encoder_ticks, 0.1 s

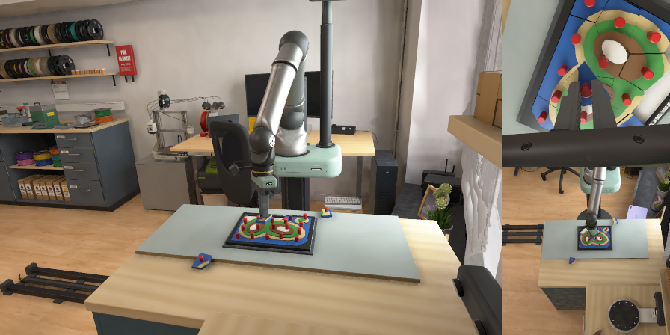R joints -14 38 -21 106 23 35 39, 563 -24 101, 8 -1 -100, -86 -50 -7, 11. Torso joints 594. Base. Camera 1441 170 544, -92 -24 -31, -23 97 -6
1891,2486,1807,3255,2310,2443,2491,11,594,0,0,2048

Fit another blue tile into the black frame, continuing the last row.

1757,2476,1689,3329,2333,2427,2740,0,593,0,0,2048
